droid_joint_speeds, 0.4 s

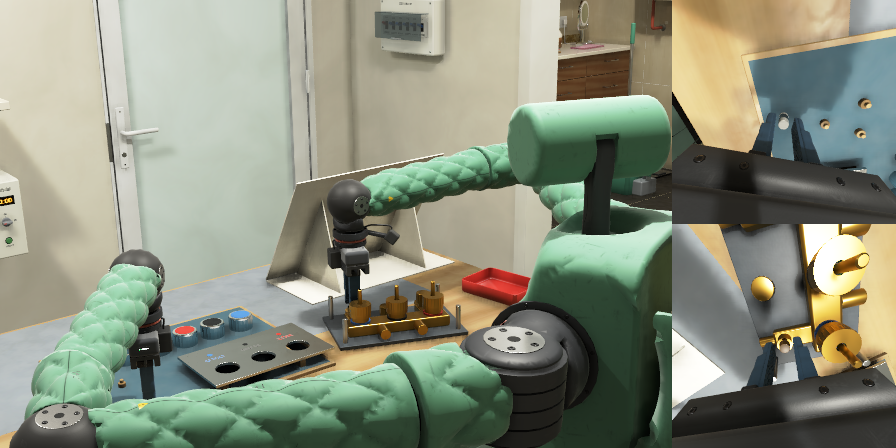R joints 103 55 -98 125 -82 88 -159, 621 -213 55, 0 0 -100, -74 67 0, 26. L joints 93 57 -88 114 93 -93 105, 708 273 39, 0 0 -100, 74 -68 0, 23. Torso joints 515. Camera -335 1214 737, 55 -79 -29, -83 -56 -3

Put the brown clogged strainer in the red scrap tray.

[0.00, 0.00, 0.00, 0.00, 0.00, 0.00, 0.00, 0.82, 0.00, 0.00, 0.00, 0.00, 0.00, 0.00, 0.00, 0.84, 0.000]
